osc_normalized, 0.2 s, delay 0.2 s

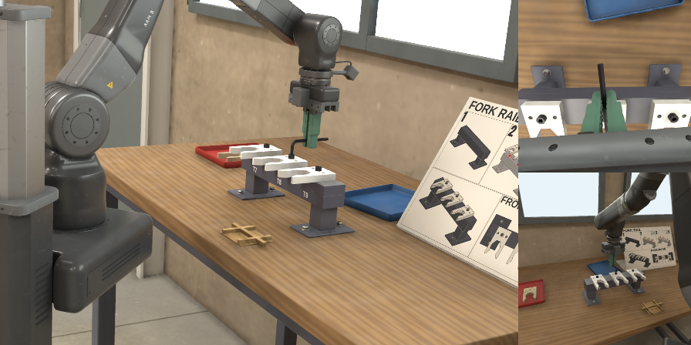R 463 -347 147, 0 0 -100, -63 -77 0, 5. Base. Camera -1254 -716 529, 93 26 -25, 28 -96 6

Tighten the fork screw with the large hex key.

[-0.019, -0.023, -0.001, -0.002, -0.001, -0.131, 1.00, 0.000, 0.000, 0.000]
